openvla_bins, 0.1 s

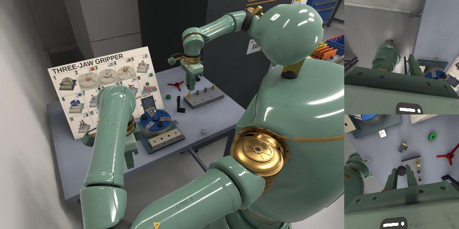R 80 -128 954, 1 74 67, -45 -60 67, 23. L -128 128 630, 0 75 66, -38 -61 70, 38. Base. Camera 685, 0 -75 -67

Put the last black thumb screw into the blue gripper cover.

120 130 122 128 101 104 0 128 128 128 128 128 128 89 128 128 128
